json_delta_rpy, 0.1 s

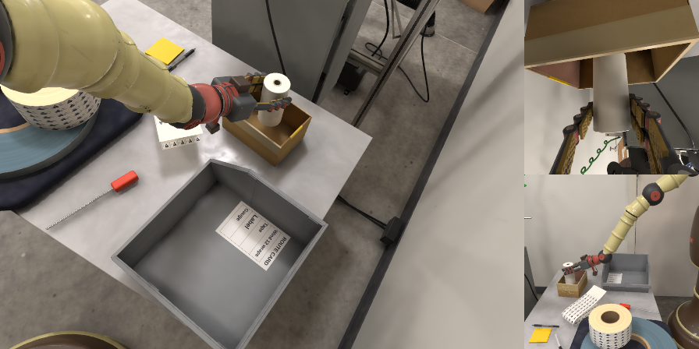R 932 3 591, 87 -25 -43, 28 96 1, 61. Camera 407 -223 1200, 45 18 -87, 55 -83 11

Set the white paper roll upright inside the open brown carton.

{"arm": {"position": {"x": -0.1, "y": 0.1, "z": -11.0}, "grip": 0.37}}
